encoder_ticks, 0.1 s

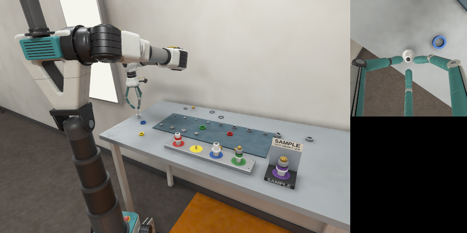R joints 70 34 -82 92 -107 87 73, 501 -66 84, 0 0 -100, -97 26 0, 25, tips 0 -20 198, 16 9 198, -16 9 198. Torso joints 506. Base. Camera -649 -550 561, 89 18 -42, 16 -98 -8
2839,2432,1117,3098,829,3039,2878,25,0,-20,198,16,9,198,-16,9,198,506,0,0,2048

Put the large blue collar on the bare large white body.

2825,2429,1111,3081,817,3020,2866,3,0,-8,194,1,0,193,-1,0,193,506,0,0,2048
